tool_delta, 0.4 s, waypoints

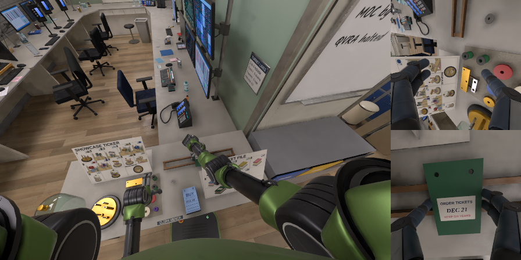R 36 962 431, 3 99 -13, -98 0 -22, 88, tips 0 -52 145, 12 53 147, -12 53 147. L -268 813 197, -13 71 69, 13 70 -70, 98, tips 0 58 145, 12 -57 146, -12 -57 147. Base. Camera 989, 0 81 59, 100 0 0

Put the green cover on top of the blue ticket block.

R491544451492485534485t500524498i500480499m500480499 L500500500500500500501t500500500i500499500m500500500 B500500500
